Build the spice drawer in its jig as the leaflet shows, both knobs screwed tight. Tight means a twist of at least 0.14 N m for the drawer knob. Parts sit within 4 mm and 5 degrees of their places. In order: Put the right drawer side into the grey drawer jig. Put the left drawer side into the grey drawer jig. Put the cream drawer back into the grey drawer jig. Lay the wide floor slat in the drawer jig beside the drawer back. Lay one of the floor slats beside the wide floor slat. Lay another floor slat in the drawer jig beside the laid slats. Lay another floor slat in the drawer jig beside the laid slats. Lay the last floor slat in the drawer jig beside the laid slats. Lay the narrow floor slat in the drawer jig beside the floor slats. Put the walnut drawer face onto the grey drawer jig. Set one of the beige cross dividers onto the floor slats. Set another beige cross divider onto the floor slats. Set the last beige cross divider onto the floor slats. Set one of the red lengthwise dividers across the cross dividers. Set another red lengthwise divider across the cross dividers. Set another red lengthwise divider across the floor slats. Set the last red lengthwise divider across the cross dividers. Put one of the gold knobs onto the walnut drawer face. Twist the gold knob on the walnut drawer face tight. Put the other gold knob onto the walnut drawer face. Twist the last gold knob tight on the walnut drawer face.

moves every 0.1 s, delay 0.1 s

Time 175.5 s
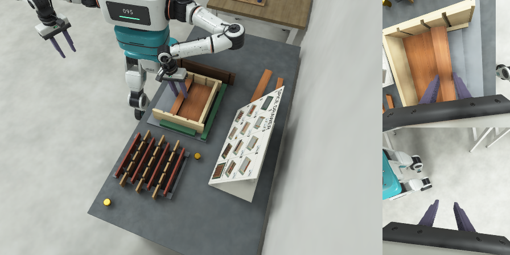C560 R355706472500600500431500427048e303656524 L491743439523597493409524534042e549666456

L500504500
L500503500
L500502500
L500502500
hold
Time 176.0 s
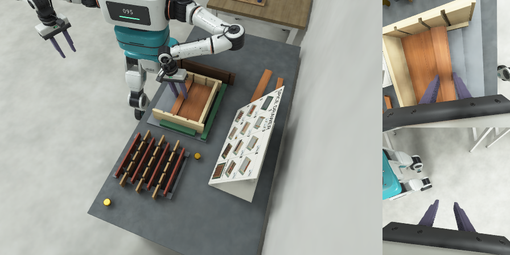C560 R355706472500600500431500427048e303656524 L491745439523597492409525534042e549666456

L500502500
L500503500
L500504500
hold
L500500500
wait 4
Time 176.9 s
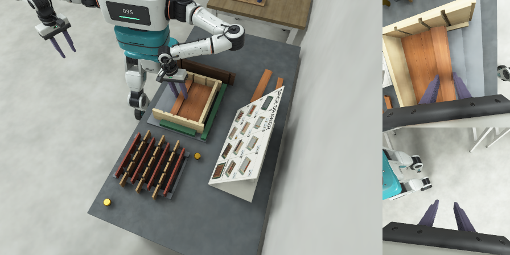C560 R355706472500600500431500427048e303656524 L491745439523597492409525534042e549666456

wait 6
L500500500500500500514
L500500500500500500506
hold
hold
hold
L499502501
hold
